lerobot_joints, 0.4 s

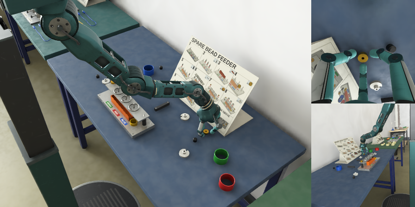R joints 21 30 47 -22 -41 -145, 544 -211 19, -1 0 -100, -72 69 1, 36, tips 0 -27 152, 23 13 152, -23 13 152. Torso joints 812. Base. Camera -162 -868 1078, 40 61 -69, 82 -57 -1
{"j1.pos": 21.3, "j2.pos": 29.6, "j3.pos": 46.7, "j4.pos": -22.3, "j5.pos": -41.0, "j6.pos": -145.1, "grip.pos": 25, "thumb_x.pos": 0.0, "thumb_y.pos": -26.9, "thumb_z.pos": 152.0, "index_x.pos": 22.5, "index_y.pos": 13.0, "index_z.pos": 152.4, "middle_x.pos": -22.8, "middle_y.pos": 13.2, "middle_z.pos": 152.4, "t1.pos": 811.8, "forward.pos": 0.0, "left.pos": 0.0, "turn_left.pos": 0.0}

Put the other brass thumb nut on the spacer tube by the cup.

{"j1.pos": 21.3, "j2.pos": 30.0, "j3.pos": 45.0, "j4.pos": -23.0, "j5.pos": -39.7, "j6.pos": -144.2, "grip.pos": 16, "thumb_x.pos": 0.0, "thumb_y.pos": -20.4, "thumb_z.pos": 152.0, "index_x.pos": 16.3, "index_y.pos": 9.8, "index_z.pos": 152.4, "middle_x.pos": -16.6, "middle_y.pos": 9.9, "middle_z.pos": 152.4, "t1.pos": 811.8, "forward.pos": -0.1, "left.pos": 0.0, "turn_left.pos": 0.0}
